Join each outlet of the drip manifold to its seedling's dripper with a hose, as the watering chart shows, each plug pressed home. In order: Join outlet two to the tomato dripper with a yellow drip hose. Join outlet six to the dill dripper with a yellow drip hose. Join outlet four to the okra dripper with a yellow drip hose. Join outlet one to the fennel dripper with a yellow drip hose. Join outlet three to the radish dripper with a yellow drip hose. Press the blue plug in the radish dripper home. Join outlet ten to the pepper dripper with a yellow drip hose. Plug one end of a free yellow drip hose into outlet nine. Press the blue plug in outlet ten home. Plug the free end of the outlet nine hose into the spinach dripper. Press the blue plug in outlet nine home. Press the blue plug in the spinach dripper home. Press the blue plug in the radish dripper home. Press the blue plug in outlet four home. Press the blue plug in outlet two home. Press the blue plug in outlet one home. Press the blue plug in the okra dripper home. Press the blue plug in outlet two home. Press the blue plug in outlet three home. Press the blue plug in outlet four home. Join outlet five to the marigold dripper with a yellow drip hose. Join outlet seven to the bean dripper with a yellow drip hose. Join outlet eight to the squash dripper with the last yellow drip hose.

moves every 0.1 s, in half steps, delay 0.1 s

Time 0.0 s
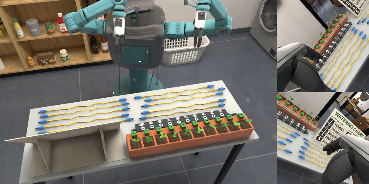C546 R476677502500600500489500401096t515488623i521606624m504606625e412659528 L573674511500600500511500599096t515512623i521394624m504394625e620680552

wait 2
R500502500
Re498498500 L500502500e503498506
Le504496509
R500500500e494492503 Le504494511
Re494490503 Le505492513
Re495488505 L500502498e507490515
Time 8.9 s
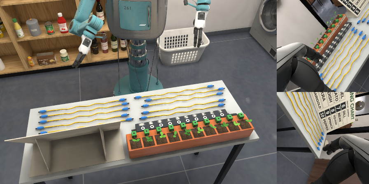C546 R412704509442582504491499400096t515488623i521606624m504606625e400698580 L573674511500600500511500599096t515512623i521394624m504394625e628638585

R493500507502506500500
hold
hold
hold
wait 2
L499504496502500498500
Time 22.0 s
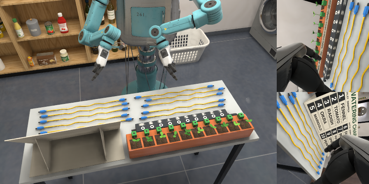C546 R452704472442582498503500400072t515488623i515605624m506543574e431698539 L558704475557582502497500600072t515512623i515395624m506457575e597636505

B544545536
B542543534
B538539531
B534533527
B528527522
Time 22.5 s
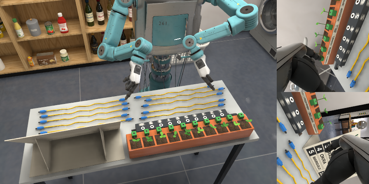C546 R492704443443582491516500401072t515488623i515605624m506543574e462698507 L596704460556582509484500599072t515512623i515395624m506457575e631636494

B521520516
B513513510
B505505505
hold
hold
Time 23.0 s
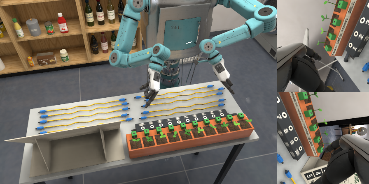C546 R503704436443582489519500402072t515488623i515605624m506543574e472698499 L607704456556582511481500598072t515512623i515395624m506457575e641636492

hold
hold
hold
hold
hold
hold
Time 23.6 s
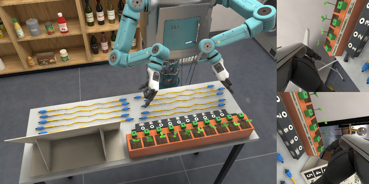C546 R503704436443582489519500402072t515488623i515605624m506543574e471698499 L607704456556582511481500598072t515512623i515395624m506457575e641636492

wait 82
R500506500t500503501i500491502 L500506500t500497501i500509502
R500514500t500509502i500486502 L500514500t500492502i500514502
R502526498t500511501i500484501 L500526498t500489501i500516501
R502536498t500511500i500488500 L501536496t500488501i500512500
R501546496t500510500i500489500 L503548495t500490500i500511500
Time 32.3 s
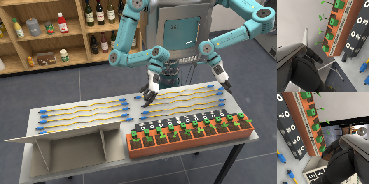C546 R503709436443582489519500402052t515499625i515588625m506543574e471699502 L607709456556582511481500598052t515501625i515412625m506457575e640639492

R499554496t500511500i500488500 L504554497t500490500i500512500
R501556496t500513500i500488500 L502558498t500490500i500512500
R503556495t500511500i500488500 L499558496t500490500i500512500e485530497
R505556495t500510500i500489500 L499558496t500491500i500511500
R504556497t500509500i500494500 L502556498t500491500i500506500
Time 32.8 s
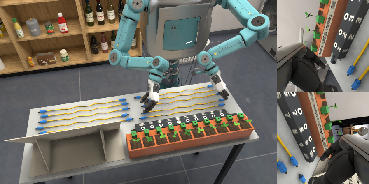C546 R504724434443582489519500402027t515515625i515571626m506543574e471702507 L607725455557582511481500598029t515487625i515429626m506457574e637649491

R504550497t500509500i500496500 L500550498t500491500i500504500
R504544497500498498500t500503500 L500542498t500489500
R502532498t500508498i501489497m500500499 L500530498t500497499i500506499m500500499
R500518500t500502500i500499500m500501500 L502518500t501486496i502516495m500500497
R500508500t500504499i500497499 L502508500t500499500i500501500m500499500
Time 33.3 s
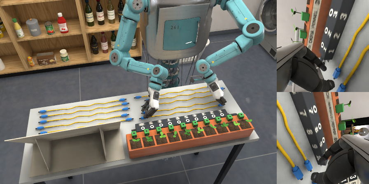C546 R504734434444582489520500402012t515525624i516562624m506543573e471703510 L608735454556582511481500598012t516475624i516439624m506457573e635655492

Rt501512497i501491497m500500498 Lt499499501i499495501m500500501
Rt500499500i500502500m500500501
Rt500505499i500497499m500500499
Rt499495502i499509502m500500502
Rm500500501 L498502500i500499500
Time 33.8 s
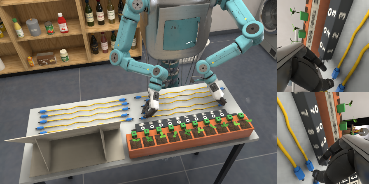C546 R504735434444582488520500402008t516530623i516561624m506544573e471704510 L608735454556582511481500598013t515474625i515434625m506456574e635655492

R500502500
R500504500 L500504500498500500500
R502506500498498500500 L502506498496502499500
R502508498 L501508496e503516506
R500510498498498498500 L499508496498502498500e504520509
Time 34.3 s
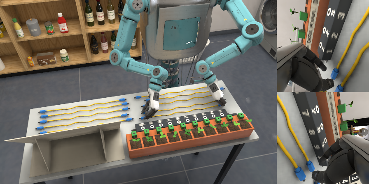C546 R504736433444582487521499402014t515526624i516567625m506544574e471704510 L608736454557582509482502598014t515474625i515434625m506457574e635657492

R502510498 L502510498e504520509
R502510500 L502510500498500500500e505518507
R500512500 L502510500
R500510500498500500500 L500510500
R500510500 L500510500
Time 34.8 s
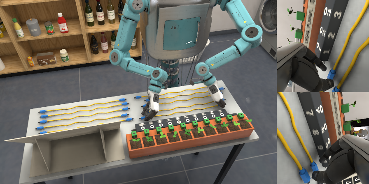C546 R505739433444582486521497402014t515526624i516567625m506544574e471704511 L608739454557582508482503598014t515474625i515434625m506457574e635661494

R500512500500500500500 L500510500
R500510500 L500508500
R500508500 L500508500
hold
R500504500 L498502500
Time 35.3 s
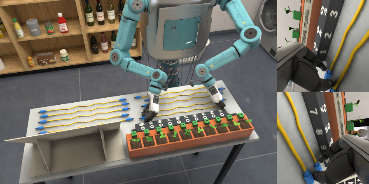C546 R505741433444582486521497402014t515526624i516567625m506544574e471704512 L608741454557582508482503598014t515474625i515434625m506457574e635663494

R500502500
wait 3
Rt501501500 L502502500
L502504502
hold
Lt501499499
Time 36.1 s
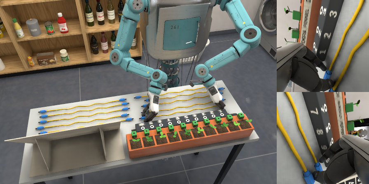C546 R505741433445582486521498402013t515527624i516567625m506544574e471704512 L608741454557582508482503598013t514473625i515434625m506457574e635663494

hold
Rt502500500 Lt502500500
Lt502500500
Rt501505500i500497500 Lt501496500i500505500
hold
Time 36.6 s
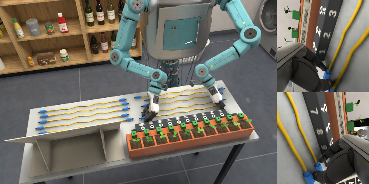C546 R505741433444582486521498402013t515527624i516566625m506544574e471704512 L608741454557582508482503598012t514473624i515434625m506457574e635663494

Ri500497500 Lt501496500i500505500
Rt501505500i500496500 Lt501496500i500505500
Rt501505500 Lt501496500i500505500
Rt500505500i500496500 Lt501496500i500505500
Rt500505500i500496500 Lt501500500i500502499
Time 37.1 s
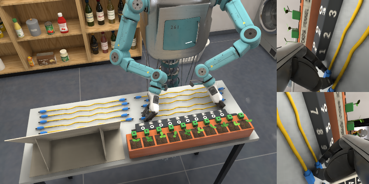C546 R505741433444582486521498402004t514534625i516562625m506544574e471704512 L608741454557582508482503598005t514468624i516441626m506457574e635663494

Rt501507498i501494498m500500499 Lt503486496i503515494m500500498
Rt503521491i503480492m500500497 L500502500t504472488i506528486m500500497
Rt505533483i506469484 Lt506462481i508535479m500500497
Rt504526488i505476489m500500497 Li507534480m500500497
Rt503517494i503483494m500500497 Lt506467485i507532483m500500497
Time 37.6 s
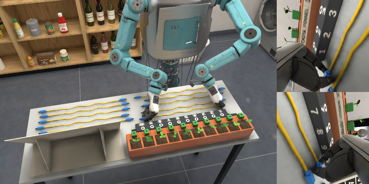C546 R505741433445582486521497402001t515536624i516560625m506544571e471704512 L608741454557582508482503598001t514466624i516443625m506456571e635663494

Rt503515495i503484494m500500497 Lt506464482i507535480m500500497
Rm500500497 Lm500500497
Rt502516494m500500497 Lm500500497
Lt507464482m500500497
Rm500500497
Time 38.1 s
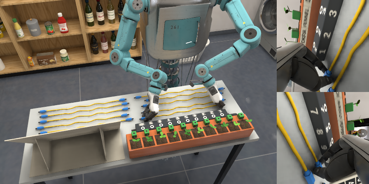C546 R505741433444582486521497402001t515536624i516560625m507544566e471704512 L608741454557582508482503598001t513466624i516443625m506456566e635663494

Lm500500497
Rm500500497
R500500500
R500498500 L500500500m500499498
R500492500m500501498 L500494500
R502486500 L498488500
R504482499 L498482498t507470486i505529485
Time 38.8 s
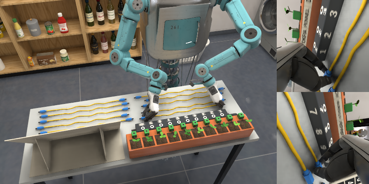C546 R505739433444582486521498402002t515536624i516560625m507545562e471704512 L608740454557582508482503598002t513466624i517443625m506455562e635662494

R504478501 L498478498t507477491i504522490m500499499
R506474501e498494490 L498474500t506484494i502516493
R506474501 L498474500
R508472500 L500474500t503483494
R508472500500502498500 L502474500498500502500
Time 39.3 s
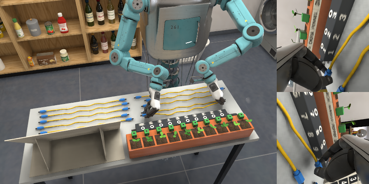C546 R506733433444582486521497402002t515536624i516560625m507545562e471703509 L607734454557582508482503598004t516467624i516443625m506454562e637659494

R512468500499504494500 L504470499497498505500i503516494m500501501
R514466501496506489500 L506468499494496509500e521478502
R517462503495508483500 L506468499490494514500e527476505
R517460505494512479500 L508466500487492517500
R521460504492514477500 L511466502486490521500
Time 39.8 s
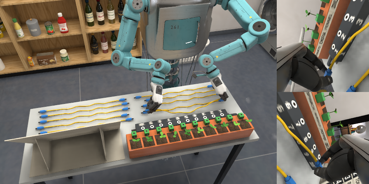C546 R511724434454588486514491401002t515536624i516560625m507545562e474704508 L608725454548588504478508597003t516467624i516442625m507455562e644653495

R525460503491514473500 L514464501484488523500
R527462505491514471500 L515466503484488525500
R527468505490516469500 L515468503482488526500
R529474505490518469500 L514472501482488526500
R532478506491516471500 L516476501482488526500
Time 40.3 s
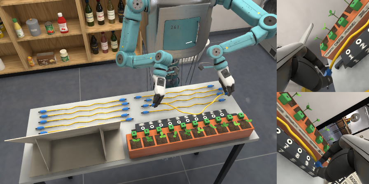C546 R519715435477596482496481402002t515536624i516560625m507545562e481706510 L611716454526596494464516592003t516467624i516442625m507455562e656651502

R534484506491514473500 L517480503484488523500t501483494i503517493e538494529
R534492506491514475500 L517484503486490521500e534494528
R534496506492514477500e516506509 L516488501486490521500
R536500506492512477500t503516495e504502501 L517492503486490521500
R535500504492512477500e500500498 L517492503486492521500
